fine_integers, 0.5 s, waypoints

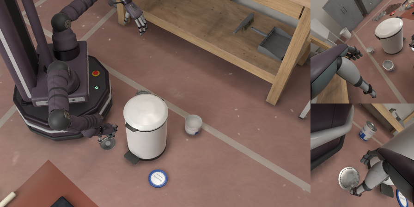R 250 -320 87, 0 0 -100, 79 62 1, 91, tips 15 -11 140, 24 95 141, 6 95 141, -9 32 70, -22 32 62. L 480 101 573, 0 0 -100, -64 76 0, 114, tips 15 25 137, 21 -109 141, 4 -109 140, -13 -110 136, -28 -111 118. Camera 401 -1476 1931, 8 59 -80, 99 -13 0
25004,-31974,8698,13779,28223,94,9083,1522,-1082,13983,2391,9472,14083,603,9530,14063,-895,3221,6979,-2194,3197,6244,47982,10142,57261,-10767,29500,21,11420,1504,2459,13732,2132,-10943,14054,385,-10937,14049,-1253,-11006,13592,-2806,-11110,11813

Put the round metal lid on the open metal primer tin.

24897,-31674,1559,13776,28229,82,9099,1531,-1106,13997,2389,9489,14083,600,9545,14065,-895,3220,6988,-2193,3195,6179,47986,10166,57252,-10736,29507,30,11420,1505,2439,13741,2104,-10924,14063,414,-11018,14022,-1254,-11001,13594,-2806,-11109,11814
